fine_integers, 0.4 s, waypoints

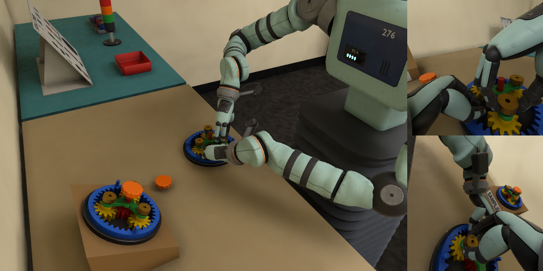R 383 -160 55, 0 0 -100, 77 64 0, 19, tips 12 23 104, 18 54 105, 3 54 105. L 426 -148 16, -24 -65 -72, -93 36 -1, 0, tips 14 -31 104, 13 -48 105, 5 -37 63. Base. Camera 765 489 620, -35 -72 -60, -90 44 0
38290,-15985,5518,-13324,-28400,-32,1898,1247,2282,10415,1765,5449,10546,345,5431,10474,42591,-14848,1648,13895,-20318,5671,0,1414,-3080,10427,1338,-4793,10515,454,-3663,6291,0,0,0

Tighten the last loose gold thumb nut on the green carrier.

38421,-16093,5407,-17998,-25814,-144,2274,1215,2043,10430,1782,5594,10562,335,5680,10522,42583,-14864,586,13984,-20297,5451,567,326,-2697,10422,1137,-5296,10716,449,-3651,6288,0,30,-1
